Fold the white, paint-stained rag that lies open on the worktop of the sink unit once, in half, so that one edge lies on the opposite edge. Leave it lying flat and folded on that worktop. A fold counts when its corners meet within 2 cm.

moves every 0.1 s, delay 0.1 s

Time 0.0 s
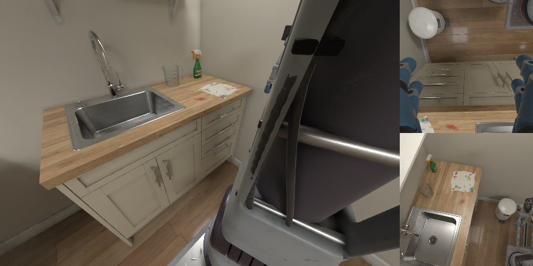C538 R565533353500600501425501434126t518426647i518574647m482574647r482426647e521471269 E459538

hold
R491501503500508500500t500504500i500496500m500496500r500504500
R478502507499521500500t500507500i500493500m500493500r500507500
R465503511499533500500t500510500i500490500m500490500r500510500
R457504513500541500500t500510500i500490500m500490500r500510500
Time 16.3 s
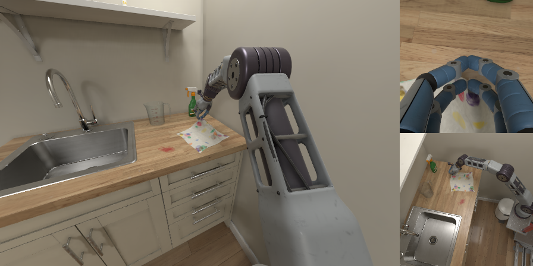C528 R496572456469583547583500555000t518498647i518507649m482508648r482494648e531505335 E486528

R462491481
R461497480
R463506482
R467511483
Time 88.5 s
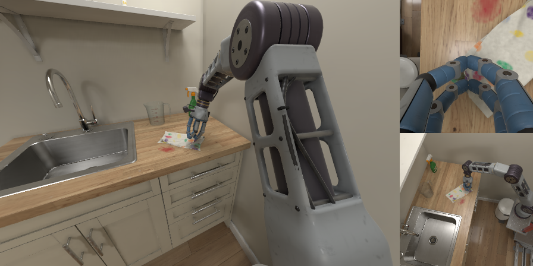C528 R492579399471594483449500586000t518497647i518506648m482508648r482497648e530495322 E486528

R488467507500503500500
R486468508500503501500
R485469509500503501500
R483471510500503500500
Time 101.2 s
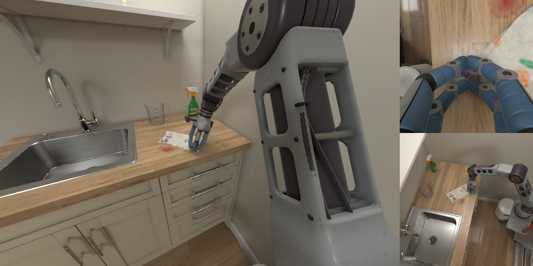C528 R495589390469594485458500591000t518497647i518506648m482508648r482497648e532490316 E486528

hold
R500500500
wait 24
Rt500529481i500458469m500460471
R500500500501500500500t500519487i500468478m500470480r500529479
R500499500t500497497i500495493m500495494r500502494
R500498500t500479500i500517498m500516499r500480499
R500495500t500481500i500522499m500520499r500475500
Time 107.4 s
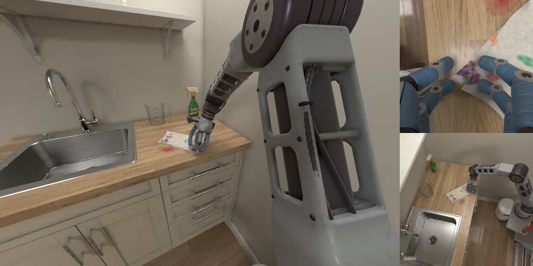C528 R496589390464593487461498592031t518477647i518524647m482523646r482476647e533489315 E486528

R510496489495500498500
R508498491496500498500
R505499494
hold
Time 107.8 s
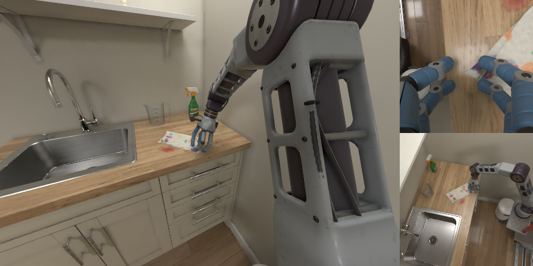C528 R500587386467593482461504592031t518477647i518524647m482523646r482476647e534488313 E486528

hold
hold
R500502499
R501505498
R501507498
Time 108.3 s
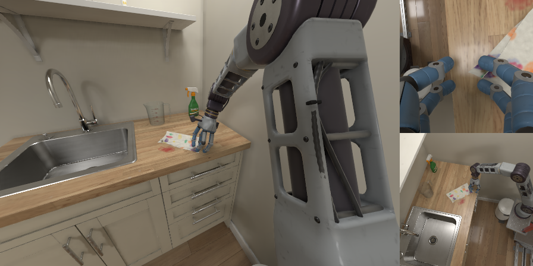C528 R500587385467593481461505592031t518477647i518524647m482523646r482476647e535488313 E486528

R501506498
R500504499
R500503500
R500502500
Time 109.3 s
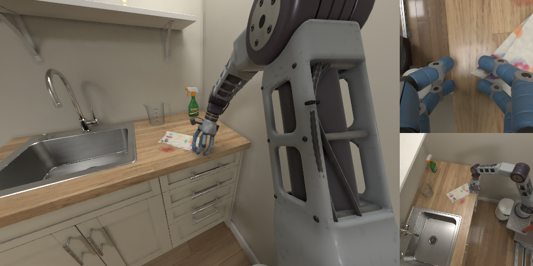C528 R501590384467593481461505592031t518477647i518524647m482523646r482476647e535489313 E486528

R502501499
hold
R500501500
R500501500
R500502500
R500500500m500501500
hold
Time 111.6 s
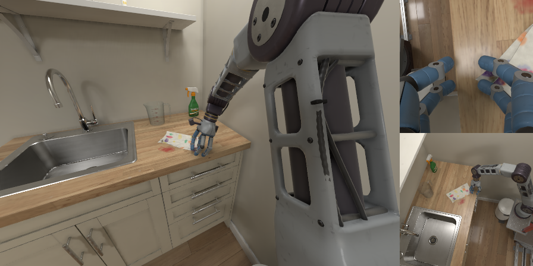C528 R499588382465592481464505593031t518477647i518524647m482524646r482476647e534487311 E486528

R507488510498515507500
R508491514498517508500
R508494517497517508500
R508496519497517508500
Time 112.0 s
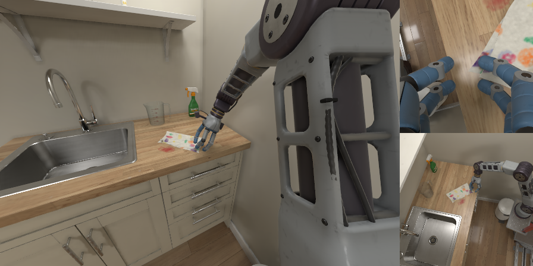C528 R502583387452587488487506599031t518477647i518524647m482524646r482476647e539487311 E486528

R508498520497517508500
R507500521497518508500
R506503521498518508500
R505505520498517508500
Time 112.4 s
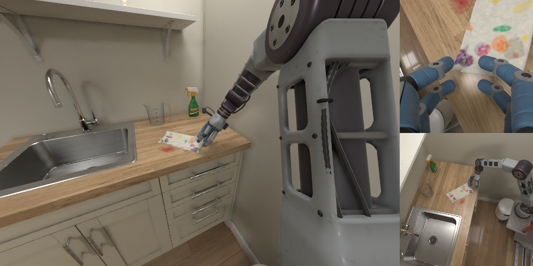C528 R505583396440580498511510599031t518477647i518524647m482524646r482476647e543489314 E486528

R504507518498517508500
R501509516498515507500
R500510513498512505500
R500508508499507503500
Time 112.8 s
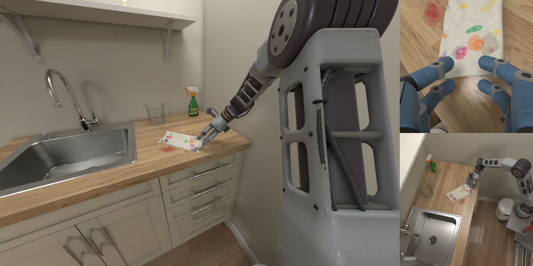C528 R505586403434575508528515595031t518477647i518524647m482524646r482476647e544490316 E486528

R500503503
hold
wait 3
R498501501
R496502502
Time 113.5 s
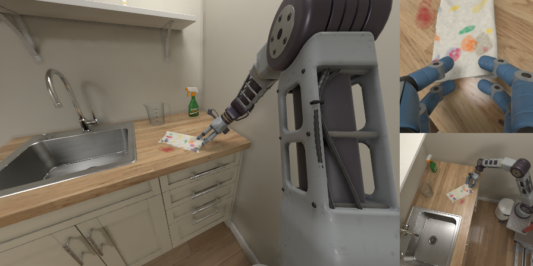C528 R505587404433574510532516593031t518477647i518524647m482524646r482476647e545491318 E486528

R495502502501499500500
R495502502502499500500
R495502502503499499500
R495502501505499498500
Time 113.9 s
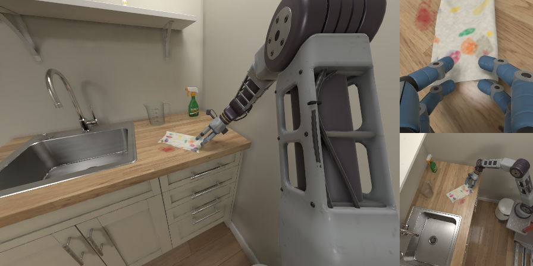C528 R504588405433573511531515594031t518477647i518524647m482524646r482476647e544491319 E486528

R496501500507500498500
R497502499508500498500
R498502498507500498500
R499502499
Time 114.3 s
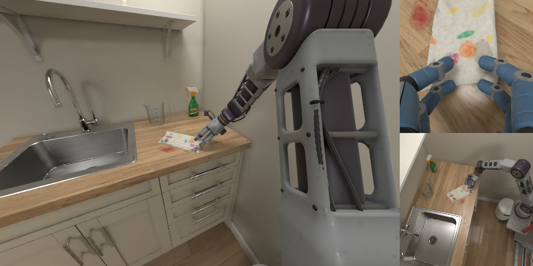C528 R502589405435574517530504595031t518477647i518524647m482524646r482476647e543489316 E486528

R500502500
hold
R501501500
R500502500
R500500500
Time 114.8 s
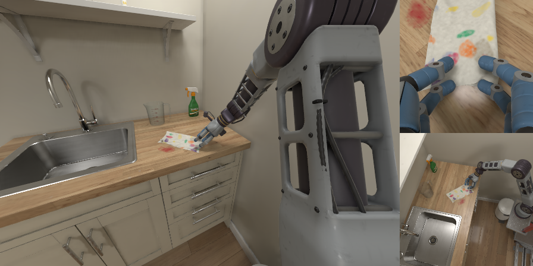C528 R502589405436574519531502595031t518477647i518524647m482524646r482476647e543489315 E486528

Rm500500501
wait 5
R500501500
hold
hold
hold
R500502499503500499500
R500503499505500498500m500501500
hold
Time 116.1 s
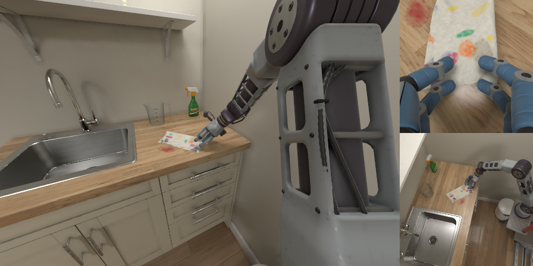C528 R502589405437574522531498595031t518477647i518524647m482523647r482476646e542489314 E486528

hold
Rr500501500
hold
Rm500499500
hold
R500502500499500500500r500501501
hold
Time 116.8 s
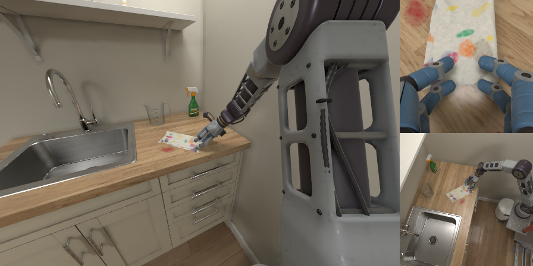C528 R502589405437574522531498595031t518477647i518524647m482523647r482476646e542489314 E486528

hold
Rt500498500i500501500m500502500r500499500
R499503499500502500500t500495500i500505500m500505500r500495500
R498502497500503500500t500491500i500508500m500510500r500490500
R497502496501504500500t500491500i500509500m500514500r500486501
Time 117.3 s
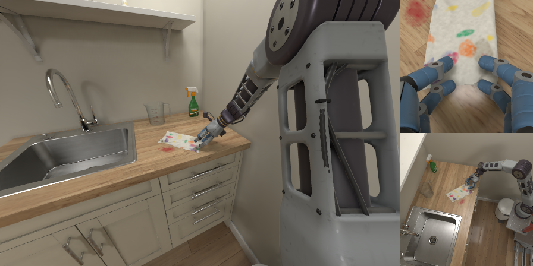C528 R502589405437574522532499595034t518475647i518525647m482524647r482476646e542489314 E486528

R497502496501505500500i500507500m500513500r500485501
R497502496500505500500m500510499r500487500
R496502496500505500500r500488500
R497503497500503500500r500489501
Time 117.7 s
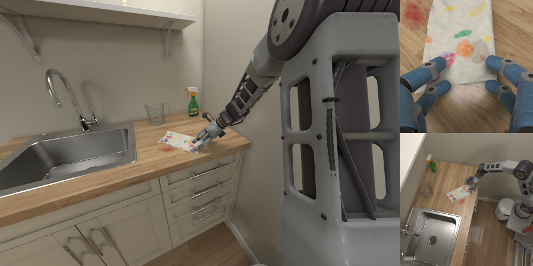C528 R501589403439574527539499592051t518466647i518534647m482535646r482468646e541487310 E486528

Rm500504501
R500502500r500490501
hold
Rr500489502
hold
Rm500505501
R500500500
R499500499
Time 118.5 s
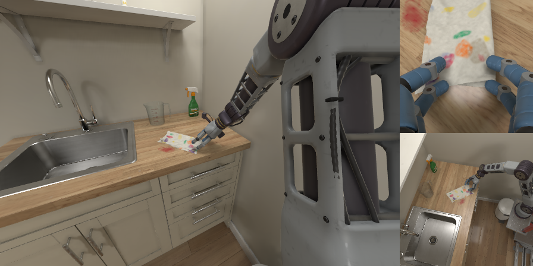C528 R500589403439574528540499592052t518466647i518534647m482534646r482466646e541486310 E486528

R500499497m500505501
R503499495
R507497493500500499500r500496501
R506495493496501493500m500500501r500501500
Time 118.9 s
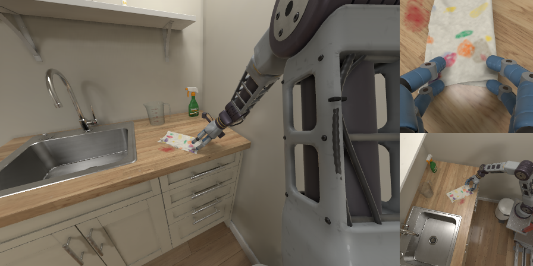C528 R501589402439574528540499592052t518466647i518534647m482537647r482458647e542486309 E486528

R504493493493502487500m500497499r500507499
R501492492491503484500m500496499r500508499
R501491490491503483500r500507499
R499493488491503482500
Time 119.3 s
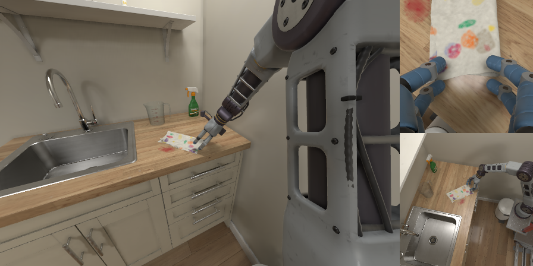C528 R503586398454586522543500590052t518466647i518534647m482535647r482463647e539483303 E486528

R498495487491503482500m500499500
R496496487491503483500
R495498487491503483500
R494501488491503483500
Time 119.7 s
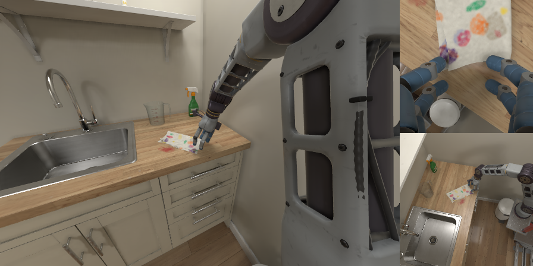C528 R503585393474596513546500589052t518466647i518534647m482535646r482465647e535483302 E486528

R495503490492503485500
R497503495495502491500
hold
hold
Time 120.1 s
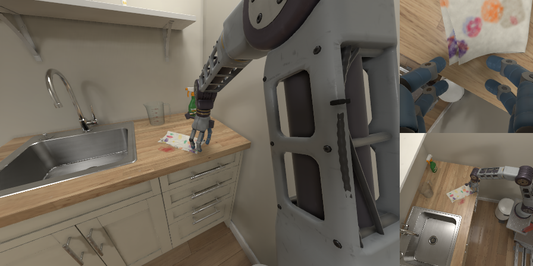C528 R502586389494600504550500587052t518466647i518534647m482534647r482465647e530484304 E486528

R496500502501493502500t500502500i500498500m500498500r500502500
R492499504501486505500t500505500i500495500m500495500r500505500
R490499505501482507500t500509500i500491500m500492500r500508500
R491499505501482507500t500511500i500489500m500489500r500511500
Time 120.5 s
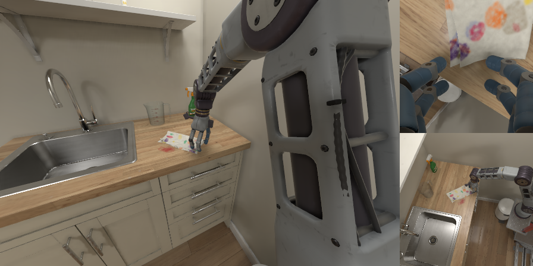C528 R499585390489599503539501592046t518469647i518532647m482532647r482468647e530485305 E486528

R491499505501482507500t500504499i500495499m500494499r500506499
R492500505500482507500t500513496i500482495m500481495r500519495
R493500504500482507500t500502500i500499500m500499500r500501500
R493500504501483507500t500501500i500498500m500498500r500502500
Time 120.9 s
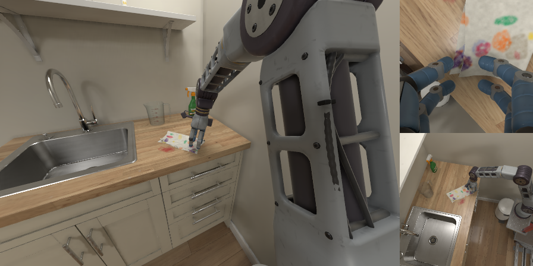C528 R495585392479598500513503599021t518481645i518518644m482518644r482482645e531486308 E486528

R494501503501483507500t500496502i500505502m500505502r500495502
R495502503501482506500i500502501m500502501r500498501
R496501503501482506500
R497501502501483507500
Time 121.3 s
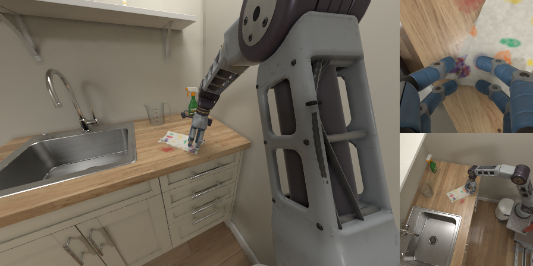C528 R493585393472596496491502600026t518479646i518521646m482521646r482479646e531488311 E486528

R499503501500483507500
R500502500500484506500
R500502500500490504500
hold
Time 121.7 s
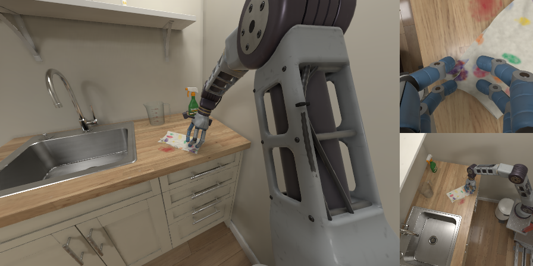C528 R492586393466593489467499594027t518478646i518521646m482521646r482479646e532490315 E486528

hold
hold
R500501500501500500500
R499503499
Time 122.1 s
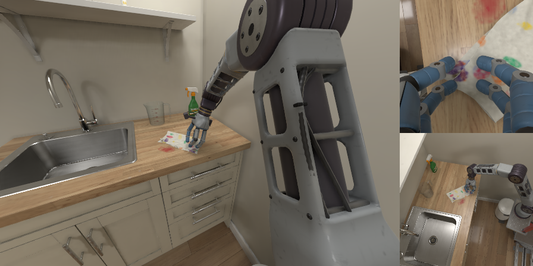C528 R492586393464593488464498593027t518478646i518521646m482521646r482479646e532490316 E486528

R499505498
R500506498
R501506499
R501505500
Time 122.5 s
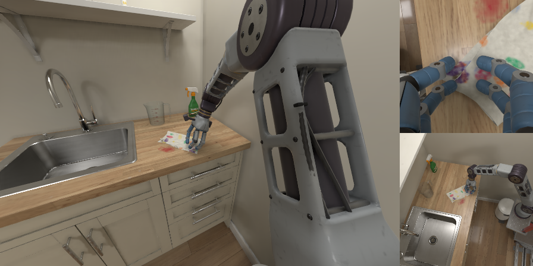C528 R492588392464593489464498593027t518478646i518521646m482521646r482479646e532490316 E486528

R501504500
hold
R500502500
R500502500
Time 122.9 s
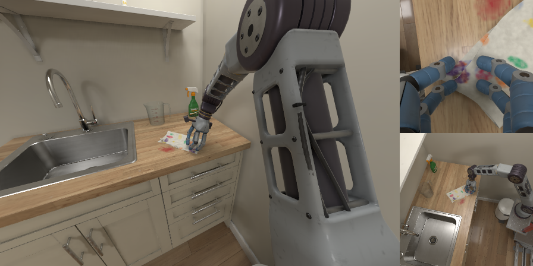C528 R492590392464593489464497593027t518478646i518521646m482521646r482479646e532491316 E486528

R500502500
R500502500
R500502500
R500502500
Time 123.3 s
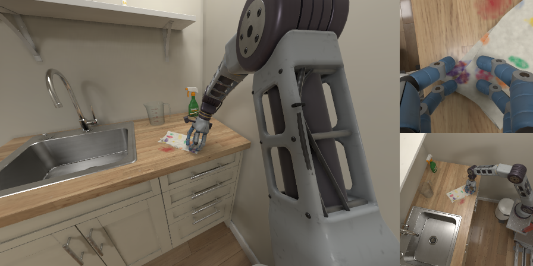C528 R492590392465593489464498593027t518478646i518521646m482521646r482479646e532491317 E486528

R500500500
hold
hold
Rr500500501
hold
hold
R500501500
hold
Rr500499500
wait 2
Rt500503500i500497500m500497500r500502500
Rt500506499i500492498m500492498r500508498
R500501500t500501500i500499500m500499500r500501500
Rt500503499i500496499m500496499r500504499
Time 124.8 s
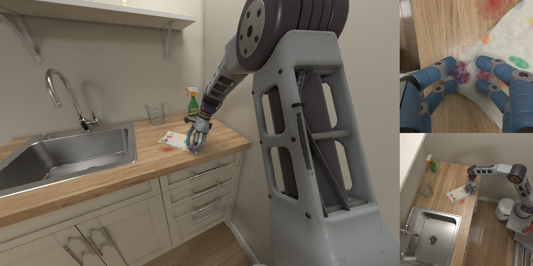C528 R492590392465593489464498593022t518481646i518519646m482519646r482481646e532491317 E486528

R500501500t500499500i500502501m500502501r500498501
hold
R500502500t500499501r500497502
hold
Rr500497502
hold
Rr500496502
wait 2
Rt500497500i500504501m500504501r500492502
Rt500495500i500505501m500505501r500489502
Ri500505500m500505500r500488502
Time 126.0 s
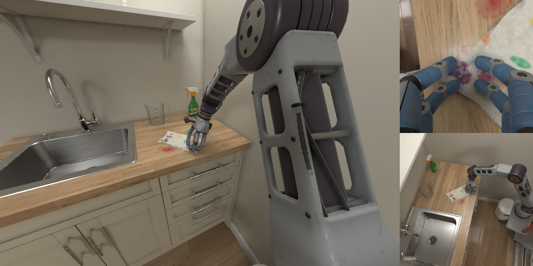C528 R492590392465593489464498593024t518480647i518520647m482519647r482482646e532491317 E486528

Rm500504500r500488502
Rm500503500r500489502
Rm500501500r500490501
hold
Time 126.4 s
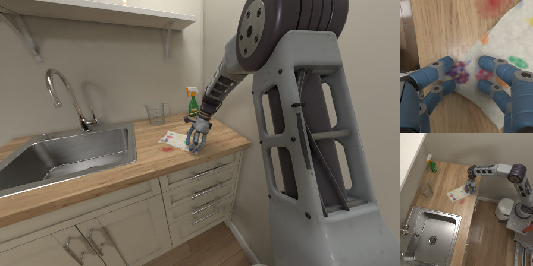C528 R492590393465593489464498593031t518477647i518523647m482524647r482476647e532491317 E486528

R500503500499500500500
R500503500498500500500
Rr500495502
Rr500496502
